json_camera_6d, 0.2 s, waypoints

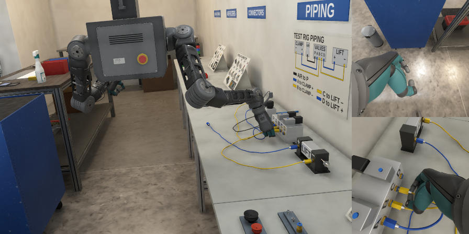R 488 82 1593, 46 59 66, 7 72 -69, 0, tips 18 36 106, 19 54 107, 6 43 72, -10 40 64. L -367 -157 2057, 35 57 74, 80 -60 8, 13, tips 17 -27 106, 17 -67 108, 6 -44 74, -10 -41 66. Base. Camera 1447, -9 -95 -31
{"right": {"position": [0.488, 0.082, 1.593], "rotation": [0.884, -0.368, -0.288, 0.071, 0.716, -0.695], "gripper": 0.000, "thumb": [0.018, 0.036, 0.106], "index": [0.019, 0.054, 0.107], "middle": [0.006, 0.043, 0.072], "ring": [-0.010, 0.040, 0.064]}, "left": {"position": [-0.367, -0.157, 2.057], "rotation": [-0.490, -0.563, 0.666, 0.798, -0.597, 0.083], "gripper": 0.013, "thumb": [0.017, -0.027, 0.106], "index": [0.017, -0.067, 0.108], "middle": [0.006, -0.044, 0.074], "ring": [-0.010, -0.041, 0.066]}, "base": [0.000, 0.000, 0.000]}

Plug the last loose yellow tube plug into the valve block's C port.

{"right": {"position": [0.490, 0.082, 1.593], "rotation": [0.886, -0.369, -0.280, 0.080, 0.718, -0.692], "gripper": 0.000, "thumb": [0.019, 0.045, 0.102], "index": [0.021, 0.045, 0.102], "middle": [0.006, 0.043, 0.069], "ring": [-0.010, 0.040, 0.061]}, "left": {"position": [-0.367, -0.157, 2.057], "rotation": [-0.490, -0.563, 0.666, 0.798, -0.597, 0.083], "gripper": 0.013, "thumb": [0.018, -0.027, 0.106], "index": [0.018, -0.067, 0.108], "middle": [0.006, -0.044, 0.074], "ring": [-0.010, -0.041, 0.066]}, "base": [0.000, 0.000, 0.000]}
